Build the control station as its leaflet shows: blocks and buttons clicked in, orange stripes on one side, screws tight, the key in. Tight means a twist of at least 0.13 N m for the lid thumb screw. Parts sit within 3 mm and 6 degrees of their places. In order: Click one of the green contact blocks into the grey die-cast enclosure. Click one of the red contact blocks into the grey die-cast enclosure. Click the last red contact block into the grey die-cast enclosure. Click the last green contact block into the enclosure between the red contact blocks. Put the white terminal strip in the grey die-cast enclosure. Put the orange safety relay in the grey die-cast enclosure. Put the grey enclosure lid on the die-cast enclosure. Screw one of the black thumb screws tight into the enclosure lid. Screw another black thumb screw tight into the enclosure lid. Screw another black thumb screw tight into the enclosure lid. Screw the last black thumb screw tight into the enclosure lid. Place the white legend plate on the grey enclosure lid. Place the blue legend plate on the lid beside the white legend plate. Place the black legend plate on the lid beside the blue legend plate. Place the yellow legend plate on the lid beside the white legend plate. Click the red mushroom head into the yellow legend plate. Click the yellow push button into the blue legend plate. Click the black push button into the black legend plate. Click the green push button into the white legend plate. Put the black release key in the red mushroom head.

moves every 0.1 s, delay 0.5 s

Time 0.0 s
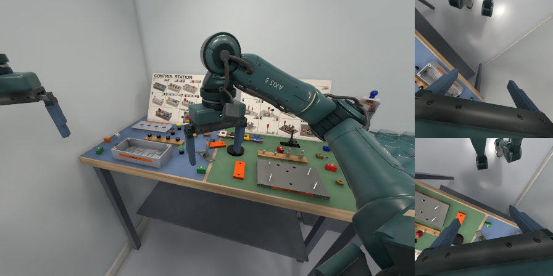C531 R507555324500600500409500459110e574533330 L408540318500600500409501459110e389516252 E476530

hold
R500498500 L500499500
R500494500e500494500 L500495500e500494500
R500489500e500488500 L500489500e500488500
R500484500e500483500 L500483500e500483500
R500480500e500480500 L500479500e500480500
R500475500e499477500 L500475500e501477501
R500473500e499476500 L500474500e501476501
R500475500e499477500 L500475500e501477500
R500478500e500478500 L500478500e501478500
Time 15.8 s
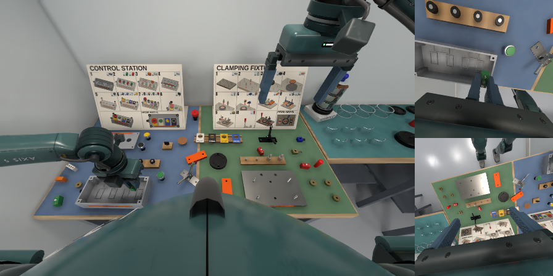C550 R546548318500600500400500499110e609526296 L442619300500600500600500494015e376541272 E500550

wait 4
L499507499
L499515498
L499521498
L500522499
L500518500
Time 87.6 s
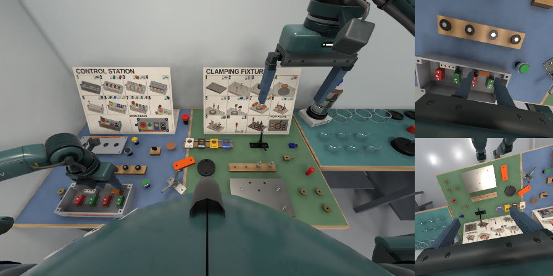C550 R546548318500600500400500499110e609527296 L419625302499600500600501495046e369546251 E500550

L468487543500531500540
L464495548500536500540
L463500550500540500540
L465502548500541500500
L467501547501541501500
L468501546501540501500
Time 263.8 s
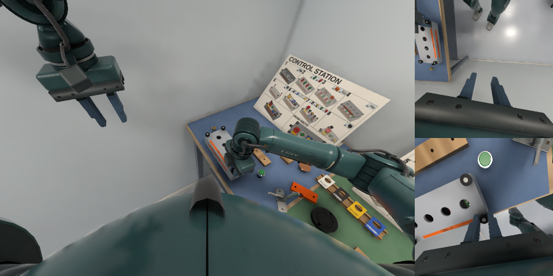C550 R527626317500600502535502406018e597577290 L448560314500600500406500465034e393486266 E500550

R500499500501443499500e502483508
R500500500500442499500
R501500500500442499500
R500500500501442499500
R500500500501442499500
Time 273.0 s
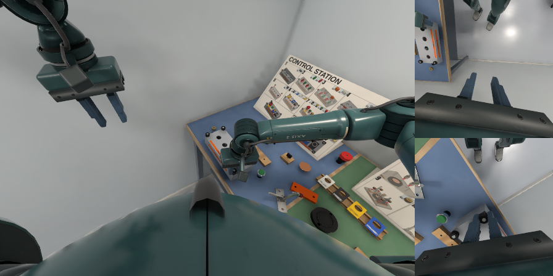C550 R526626316499600501400499495018e598550303 L448560314500600500406500465034e393486267 E500550

R500500499500558501500
R500500499499558502500
R500500499499558502500
R500500499499557501500
R500500499499557501500
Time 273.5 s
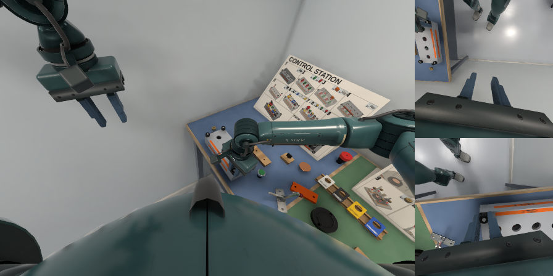C550 R526626317499600502448498586018e599556301 L448560314500600500406500465034e393486267 E500550

R500500499499557501500e500509496
R500500499499558502500
R500500499499557502500
R500500499499557502500
R500500499499558501500
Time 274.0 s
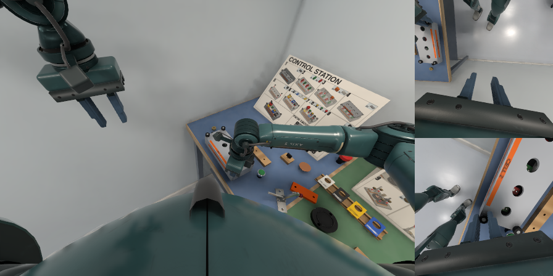C550 R526627317499600502552499586018e599562298 L448560314500600500406500465034e393486267 E500550

R500500499499558502500
R500500499499558502500
R500500499499558502500
R500501499499553502500
R500501499499533501500
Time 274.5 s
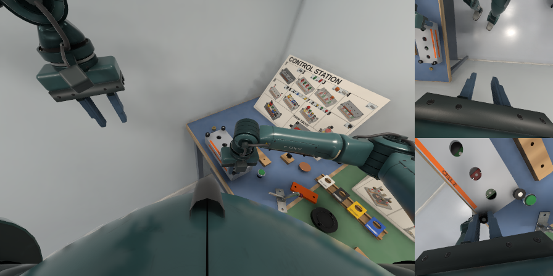C550 R526626318499600503600501496018e599568295 L448560314500600500406500465034e393486266 E500550

R500501499500512501500
hold
hold
R500501499500475500514e502491505
R500500499500451499509
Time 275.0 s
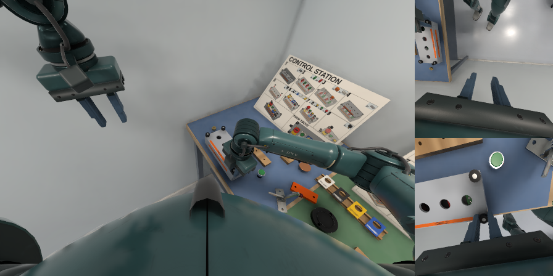C550 R527626317499600502545502411018e597576291 L448560314500600500406500465034e393486266 E500550

R500500499501441499500
R500500501501441499500
R499501500501441499500
R499501500501441499500
R500500500501441499500
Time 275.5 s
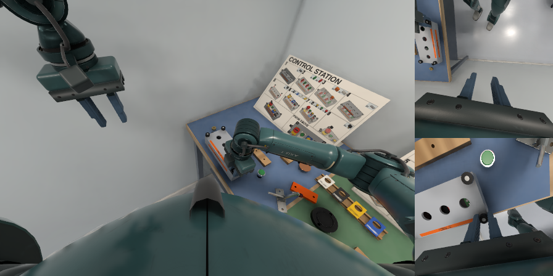C550 R527626317499600502539502408018e598576291 L448560314500600500406500465034e393486267 E500550

R500499501500441500500
R501499501500442499500
R501500500501441499500e501484507
R500500500501440499500
R500500500501441499500
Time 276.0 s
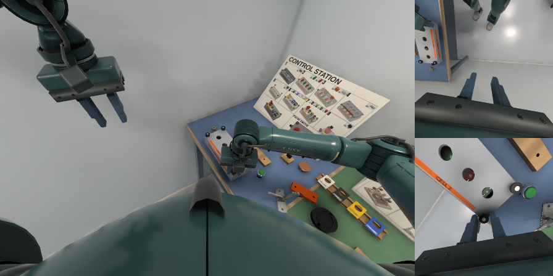C550 R526627317499600502600501503027e599569295 L448560314500600500406500465034e393486267 E500550

R500500500501441499500
R500499499500445499500
R500499499500465500500
hold
hold
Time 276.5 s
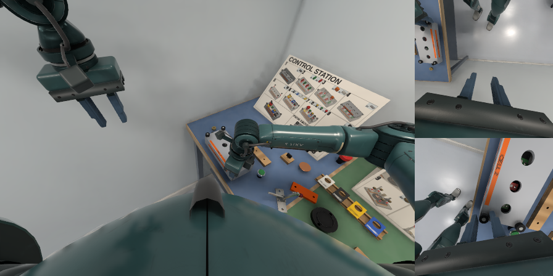C550 R526627317499600502543499590027e599561299 L448560314500600500406500465034e393486267 E500550

hold
R500500501500517500473
R501500501499535500500
R500500501499541501500
R501500500499541501500
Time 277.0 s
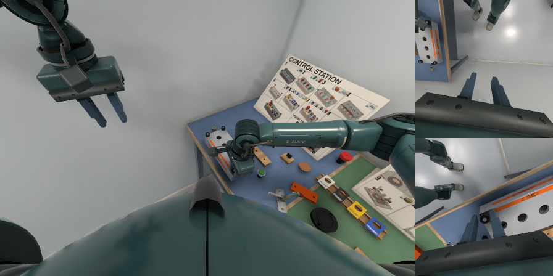C550 R526627317498600502469498595027e599557300 L448560314500600500406500465034e393486267 E500550

R501500500500539500500
R500500500500534500500
R500500500500500500500
hold
hold
